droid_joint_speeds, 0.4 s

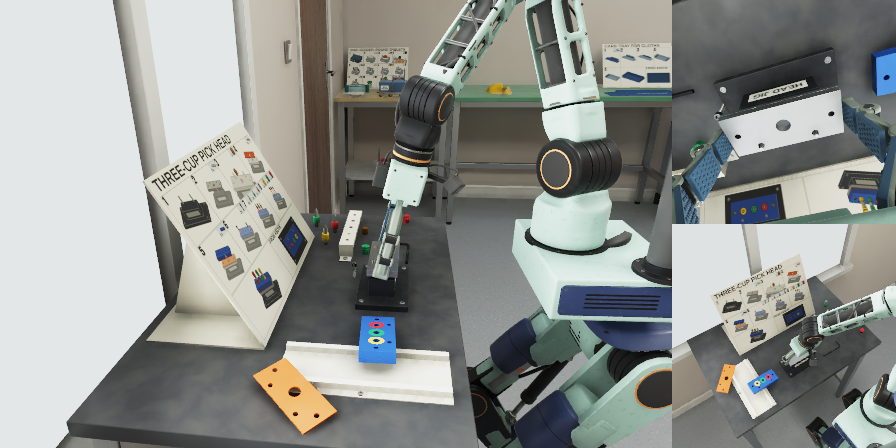R joints 63 19 93 135 -41 42 62, 381 108 918, 23 -2 -97, 7 100 -1, 119. Torso joints 280. Camera 389 923 1314, 9 -92 -38, -100 -8 -2

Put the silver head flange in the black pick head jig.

[-0.23, -0.02, -0.26, 0.04, -0.07, -0.11, 0.06, 0.21, 0.000]
